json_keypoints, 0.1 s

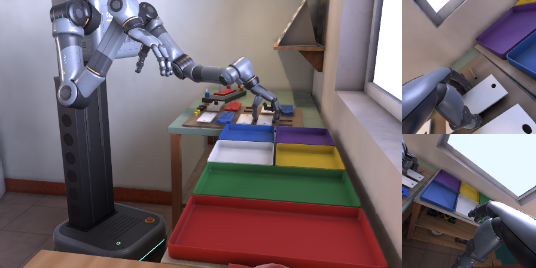R 453 -247 1042, 0 0 -100, 100 0 0, 96, tips 17 -13 122, 29 106 123, 6 107 125, -18 107 121. L 703 148 825, 0 0 -100, -96 -28 0, 54, tips 17 -10 124, 27 -80 125, 6 -80 125, -13 -40 67. Base. Camera 1195 -1297 1198, -46 85 -28, 88 48 0
{"right": {"points": [453.6, -246.8, 1161.6, 395.5, -246.8, 1041.6, 511.5, -246.8, 1041.5], "thumb": [16.8, -12.6, 122.0], "index": [29.1, 106.0, 123.5], "middle": [5.6, 106.9, 124.6], "ring": [-18.0, 106.8, 121.1]}, "left": {"points": [703.0, 147.9, 945.4, 667.5, 137.8, 825.4, 738.4, 158.1, 825.4], "thumb": [17.0, -10.1, 123.8], "index": [26.6, -80.3, 124.8], "middle": [5.6, -80.4, 124.7], "ring": [-13.1, -40.2, 66.9]}, "base": [0.0, 0.0, 0.000]}

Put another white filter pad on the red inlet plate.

{"right": {"points": [453.4, -246.6, 1161.6, 395.4, -246.6, 1041.6, 511.4, -246.7, 1041.6]}, "left": {"points": [703.1, 147.8, 952.3, 675.4, 139.9, 832.3, 730.8, 155.8, 832.3], "thumb": [17.0, -20.1, 122.8], "index": [26.6, -77.3, 124.8], "middle": [5.6, -76.4, 123.7], "ring": [-13.1, -40.2, 63.9]}}
